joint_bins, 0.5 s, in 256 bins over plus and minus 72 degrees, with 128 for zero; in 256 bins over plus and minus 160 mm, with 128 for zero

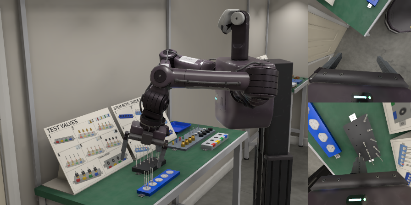R joints 106 45 -123 122 -66 -2 -49, 381 -179 889, 0 0 -100, 54 -84 0, 1. L joints 143 70 -138 101 -74 18 -159, 500 384 1060, 23 -14 -96, -96 12 -25, 110. Torso joints 738. Base. Camera 571 1554 1519, -10 -97 -22, -99 10 -2

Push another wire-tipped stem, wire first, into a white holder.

127 102 139 118 125 137 146 0 128 128 128 128 128 128 128 255 129 128 128 128
